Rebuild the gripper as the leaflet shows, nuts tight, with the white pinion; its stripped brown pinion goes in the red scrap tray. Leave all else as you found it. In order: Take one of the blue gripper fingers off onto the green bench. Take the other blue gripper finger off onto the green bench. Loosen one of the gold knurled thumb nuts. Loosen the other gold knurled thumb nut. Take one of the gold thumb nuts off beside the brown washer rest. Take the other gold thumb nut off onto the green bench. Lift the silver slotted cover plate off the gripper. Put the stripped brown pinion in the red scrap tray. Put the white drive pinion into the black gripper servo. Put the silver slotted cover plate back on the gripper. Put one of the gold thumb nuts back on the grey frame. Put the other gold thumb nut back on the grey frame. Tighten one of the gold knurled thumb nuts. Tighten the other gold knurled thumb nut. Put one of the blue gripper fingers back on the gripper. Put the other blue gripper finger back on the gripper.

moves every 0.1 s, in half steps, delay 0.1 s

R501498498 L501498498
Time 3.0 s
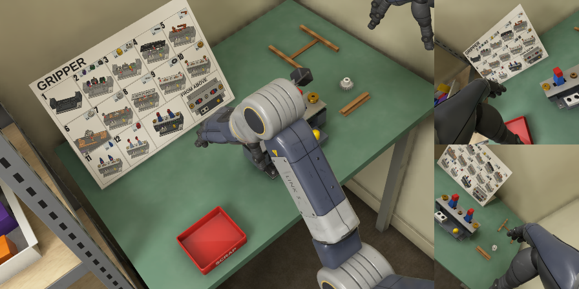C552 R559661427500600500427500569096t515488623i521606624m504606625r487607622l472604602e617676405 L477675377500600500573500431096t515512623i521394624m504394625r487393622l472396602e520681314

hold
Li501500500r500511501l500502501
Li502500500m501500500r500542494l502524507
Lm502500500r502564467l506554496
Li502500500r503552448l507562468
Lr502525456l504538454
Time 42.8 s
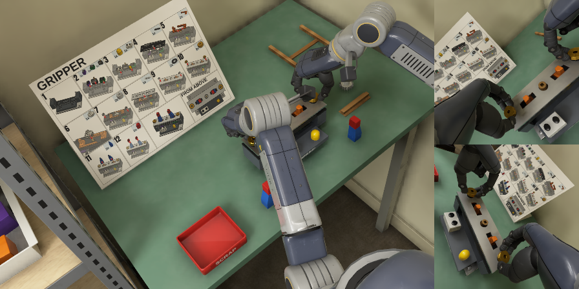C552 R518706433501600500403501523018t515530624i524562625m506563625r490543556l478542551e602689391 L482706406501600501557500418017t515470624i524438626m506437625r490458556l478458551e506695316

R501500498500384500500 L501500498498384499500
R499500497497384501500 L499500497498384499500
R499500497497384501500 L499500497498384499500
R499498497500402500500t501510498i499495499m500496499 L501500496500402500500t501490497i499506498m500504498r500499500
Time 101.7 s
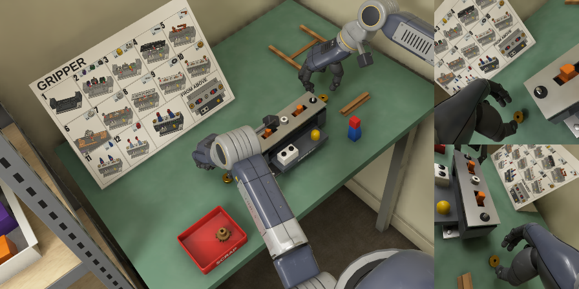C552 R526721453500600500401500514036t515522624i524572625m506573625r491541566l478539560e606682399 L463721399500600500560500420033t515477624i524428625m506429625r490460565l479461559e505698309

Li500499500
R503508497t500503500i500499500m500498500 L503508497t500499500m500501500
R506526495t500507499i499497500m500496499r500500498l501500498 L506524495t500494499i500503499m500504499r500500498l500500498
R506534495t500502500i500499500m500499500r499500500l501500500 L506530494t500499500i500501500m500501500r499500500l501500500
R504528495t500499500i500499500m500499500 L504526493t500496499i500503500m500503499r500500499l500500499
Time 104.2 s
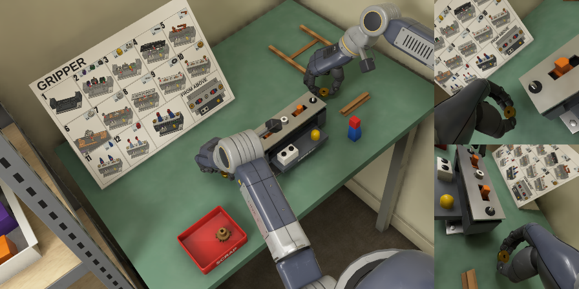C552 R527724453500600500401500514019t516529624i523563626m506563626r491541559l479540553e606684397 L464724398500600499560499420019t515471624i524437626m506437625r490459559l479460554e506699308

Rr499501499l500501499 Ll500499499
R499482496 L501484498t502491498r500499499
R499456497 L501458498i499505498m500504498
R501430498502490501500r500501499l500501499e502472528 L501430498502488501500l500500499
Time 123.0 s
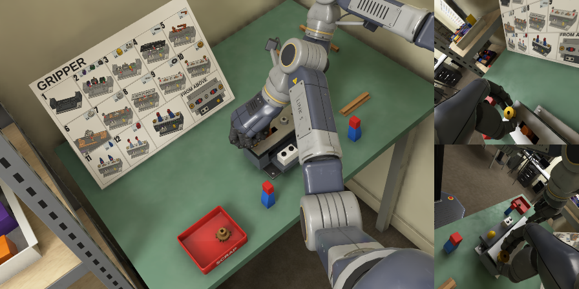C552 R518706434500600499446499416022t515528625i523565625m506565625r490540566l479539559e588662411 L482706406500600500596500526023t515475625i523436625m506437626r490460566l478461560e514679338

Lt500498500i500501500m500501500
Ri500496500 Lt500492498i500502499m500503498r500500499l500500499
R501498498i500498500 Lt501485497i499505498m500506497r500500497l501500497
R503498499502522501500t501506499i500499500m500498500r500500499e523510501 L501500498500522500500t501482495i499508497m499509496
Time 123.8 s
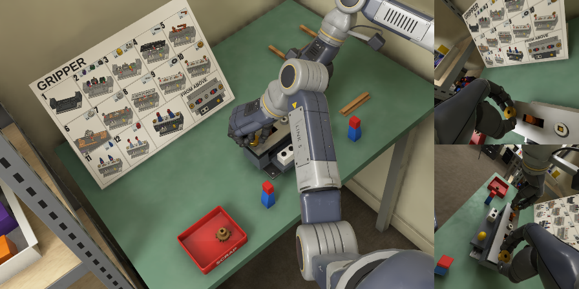C552 R519706433501600500409501459019t515530624i524563625m506566625r490540564l479539557e600671407 L482706406500600500596500470017t516471624i524438625m505439625r490460561l479460555e511687329

R499500497500610500500t501511497i499493498r500500497 L501500498500610500500r500499497l500500498
R500498500502606501500t501513496i499492498m500494498r500500497l500500498 L501498496503606499500
R500498500502604501500t501514496r500500497l500500498 L499500496501604498500t499485496i499509497m500508497r500499498l500499498
R500500500500606500500l500500498 L499500496500606500500
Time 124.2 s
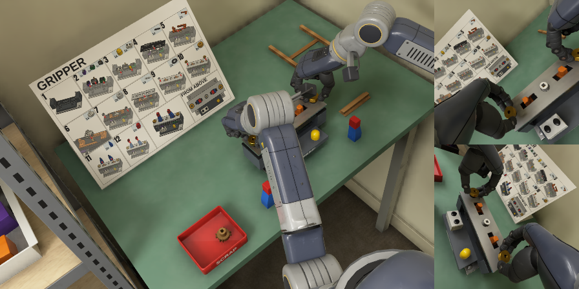C552 R518706433500600500408500539018t515530624i524562625m507565624r490540560l479540555e609683398 L482706406500600500542500409017t517471624i523438625m505439625r490459558l479460553e505694317

R502500501500610500500t501515496i498491497m499493498r500501498l500501498 L499500496500610500500
R502498501501614498500r500501498l500501498e436502497 L499500497501612498500t498485496m501509496r500499499l500499499
R502498501501616498500 L499500497499614497500
R504500501503616499500 L499500496498616499500
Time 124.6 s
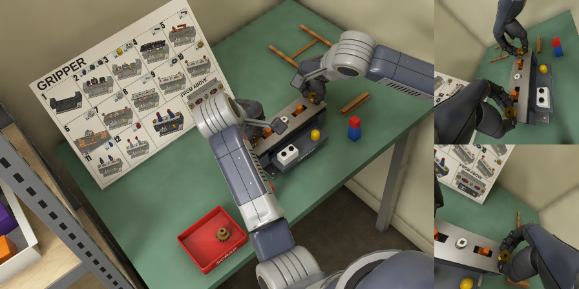C552 R518706433500600499469501595017t515531624i524562625m506565625r491541557l479541552e600687393 L482706407499600500460500408017t516471624i524438625m506439625r490459557l478459551e495690319

R504500499503610499500r499501499l500501499e408470505 L499500496500610500500r499499499
R504498499500602500500t501513496i498492498m500494498 L499500496499602497500t498486496i498508498m499508497
R505498497500572500500t500506498i499497499m500497499 L499498496499570497500t499494499i499504499m500504499
R505500497501532498500t499500500i500501500m500501500r501499501l500499501 L499498496498530499500t500501500i500500499m500499500r501501500
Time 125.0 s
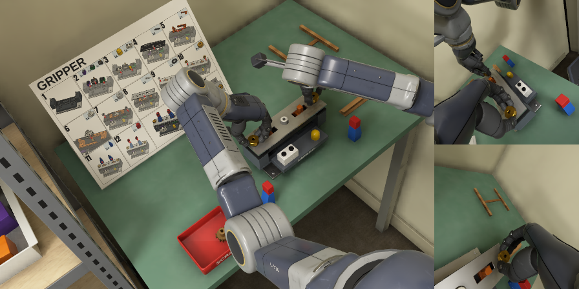C552 R518706433499600500546500589018t516531624i524562625m506565625r490541556l478542551e580681394 L482706407500600500407500465018t516471624i524438625m506439625r490458556l478458551e485674331

Rt500498500i500502500m500502500 Lt500502500i500499500m500498500
R505498497498496499500t500497500i500503500m500503500 L499500496500498500500t500503500i500498500m500497500
R504500499498466499500t499497500i500503500m500504500 L499500496500468500500t500504500i500497500m500497500
R503500499500428500500t499496500i500505500r500500502l500500502 L501500496498430499500t499504500i500494500m500493500r500501502l500501501
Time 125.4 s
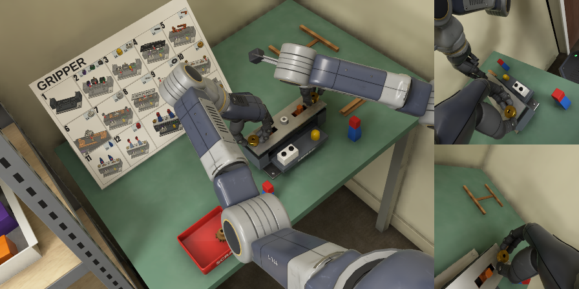C552 R518706433500600500549500587024t516527624i524565625m506567625r491540557l478541552e576680393 L482706407500600501406500467023t516473624i525435625m506435626r491459556l478458551e484670333

R501500498500406500500r499500504e582526507 L503498497498406499500i499494500r499501506l501502505
R501498498500394500500i499503500r499499504l501499505 L503498497500394500500i499496500r499500505l500501504
R501498498498386499500r499501504 L501498498500388500500i499499500r500500504l500501503
R501500498499384502500r500500504l500500503e584508501 L503498499500386500500r500500502l500500502
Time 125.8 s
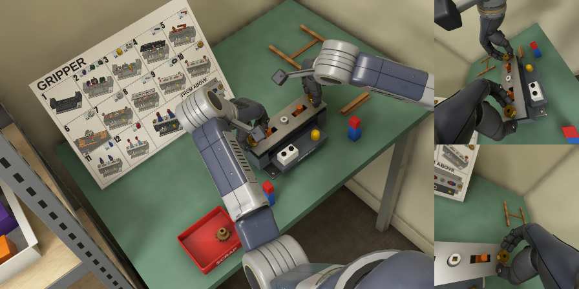C552 R518706433501600500477500597031t515524624i524570625m506570625r490540561l478540556e593686394 L482706406500600500452500412032t516477624i524429625m506429626r490459561l478460555e491686322

R501500498499386502500r500501503l500500502 L503498499500386500500i500501500r500500502
R503498499499390502500m500501500r500500502l500500502 L502498501500390500500m500501500r500500502l500500502
R500496500499394502500r500500502 L502498501499396502500r500500502
R499496502499396502500 L502500501499396502500r500500502l500500502
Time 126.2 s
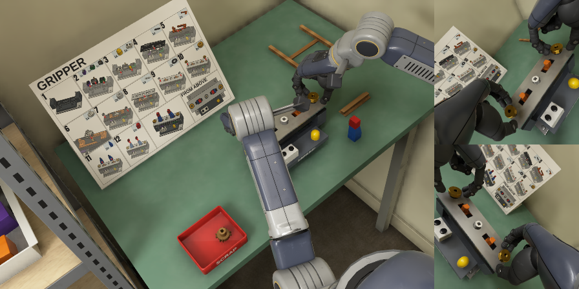C552 R519707433501600500411501546031t515524624i524570625m506570625r490540565l478540559e608685395 L482706406501600500535500406032t516477624i524430625m506429626r490460564l478460557e501694315

R500498500497396501500 L503500499500394500500r500500502
R501498498497394501500 L501498498498394499500
R498496499497390501500t500502500i500497500m500498500 L500498500497392501500t499498500i500502500m500503500l501501501
R498496499497388501500t500505500i500495500m500496500 L502498501497388501500t499495500i500505500m500506500
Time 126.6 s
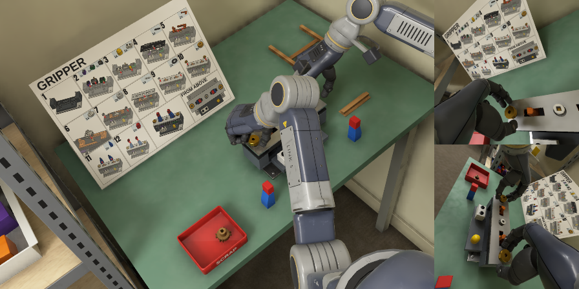C552 R519707433501600501406501467031t515524624i524570625m506571625r490540566l478540559e606676404 L482706406501600501592499461032t516477624i524430625m506430626r490460566l478460559e508691323

R499496497499390502500i500495500m500496500 L503498499498388499500
R497494495499426502500t500504500i500495500m500496500 L503496497497424501500t500495500i500505500m500506500
R497494495499472502500t500504500i500495500m500496500 L502496494497472501500t501501500i500505500m500506500
Rt499499500i500497500m500496500 Li500505500m500501499
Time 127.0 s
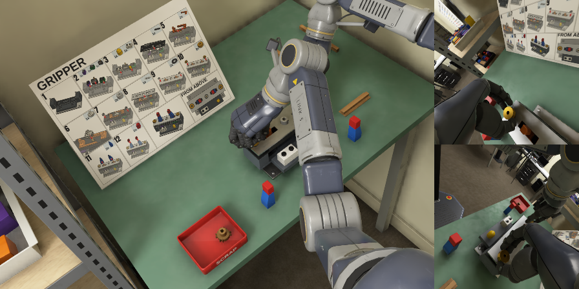C552 R518707434500600500445500416022t516528624i524565626m506566625r490540566l478540559e589662411 L482706407500600500597500526022t514473625i524436625m506436626r490460566l479461559e514679338

Ri500500499m500496501 Li500505500m500500499
Rt500503499i500497499m500499500 Lt500497500i500501500m500503499
Rt501511498i499495499m500498499r500500498l501500499 Lt500491498i499503498m500506498r500500499l500499499
R501500498501518498500t501513497i499493499m500497498r500500497l501500497e516504501 L501500498500518500500t500490498i499503498r500500497l501500497
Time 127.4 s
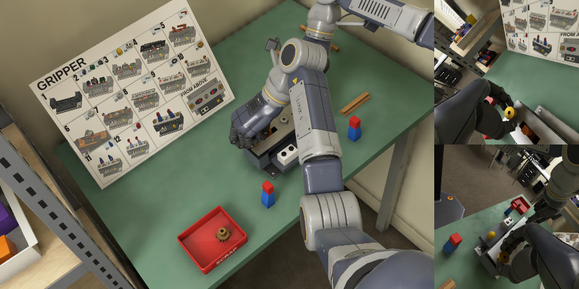C552 R518706433500600500445499416021t515527624i524563625m506564626r490540566l478540559e589662411 L482706406500600500596500526020t515474625i524438626m506438625r490460566l479461559e514678338

R501500498501562498500t501514496i499493498m500495497 L501500498500564500500t501490497i499505498m499506498
R501500496502600501500r500500497 L501498498501600498500t501489498m499506498r500500497l501500497
R501500496502612501500t502514496i498492497m500494497r500500497l500500498 L501498496502610501500t501487497i499506499m500507498r500500497l500500497
R501500498500610500500t504515495i498491497m500493497l500500498e563556459 L501500496502610501500t500486496i499508498m500508497
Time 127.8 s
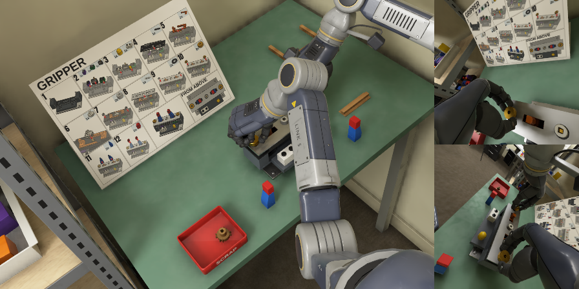C552 R518706433500600500410501456018t514530624i524562625m506564625r490540562l479540556e600670408 L482706406501600500596499473018t516472624i524438625m506439625r490460563l479461556e511687330

R501500498500606500500t504516495m500492497r500500497l500500498 L501500498500608500500t499485495i499509497m500509496r500500497l500500498
R501500498500606500500i498490497l500501498 L501500498500606500500r500500497l500499498
R501500498500606500500r500501497l500501498 L501500498500604500500l500499498
R501498498502606501500 L501500496500604500500r499499498l500499498
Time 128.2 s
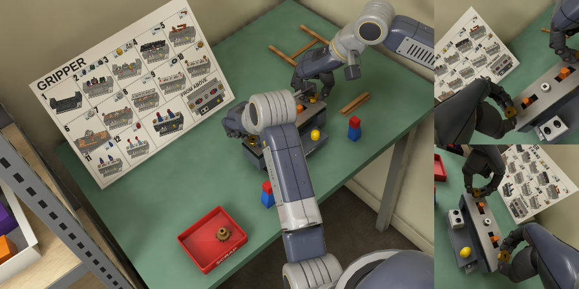C552 R518707433501600499407501536017t514530624i524562625m507564625r490540559l479540553e610681399 L482706406500600500545500411017t516471624i524438625m506439625r491460559l479460553e505694317

R501498498502608501500t504516496r500501498l500501498 L499500496501608498500
R501500498500612500500e437506495 L499500496501614498500
R501500498501616498500 L499500496499616497500r500499499l500499499
R502500501501616498500r499501499 L499500496499614497500
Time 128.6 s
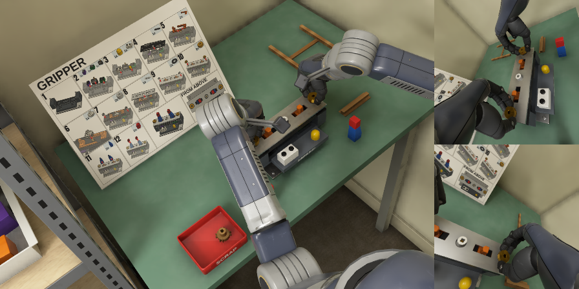C552 R518706433499600500465500594018t515530624i524563625m507564625r490541557l478541551e602686395 L482706407499600500463500407017t516471624i524439625m506439625r490459558l479460552e496691318

R502500501501612498500e405472503 L499500496501610498500
R503500499501606498500 L499500496500604500500r500499499l500499500
R501500498501578498500t501509498i499495499m500497499 L497498495498578499500t500492498i499504499m500505498
R501500498501538498500t500501500i500501500m500501500r501500500 L497498495498540499500t500501500i500501500m500501500r500501500l500501500
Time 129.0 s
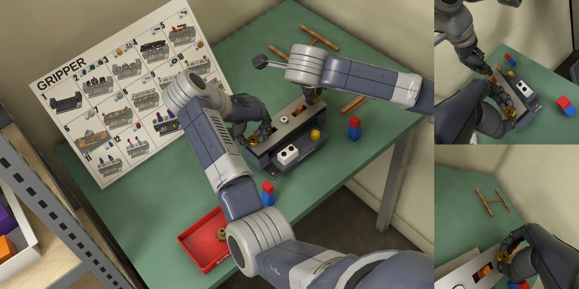C552 R518706433500600500544500590018t516530624i524562625m507563624r490542556l478542551e581681395 L482706407500600501408500462017t516471624i524438625m506439625r490458557l478458551e485675330

R503498497500510500500t500499500i500502500m500502500 L499498496t500502500i500499500m500499500r500501501l500501500
Rt500498500i500503500m500503500 L499498496498500499500t499503500i500498500m500498500
R501500498500474500500t500496500i500503500m500504500 L499500496498474499500t499504500i500497500m500497500
R500500500500436500500t500495500i500506500m500505501r499499502l500499501e556516509 L499500496498436499500t499504500i500494499m500492499r500500502l501500501
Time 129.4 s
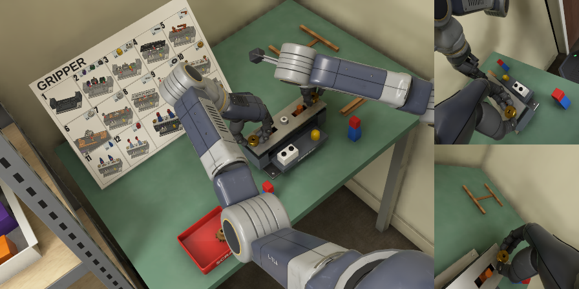C552 R518706433500600500550500587023t515527625i524565626m507566625r491542556l478542551e577680394 L482706407500600501405500469022t516473624i525435626m506436626r490459557l478459551e484670333

R503498499500410500500r500497503l501497503 L501500496498410499500i499494499m500492499r500501504l501502503
R503498497500396500500i500503500r500499506l500498505 L503498497500396500500i499495500l501501505
R501500496500388500500l500499503e592520500 L503498497500388500500i499498501m500499501
R501500498499384502500r500500503l500500502 L503498499500386500500i500500501r500500502l500500502
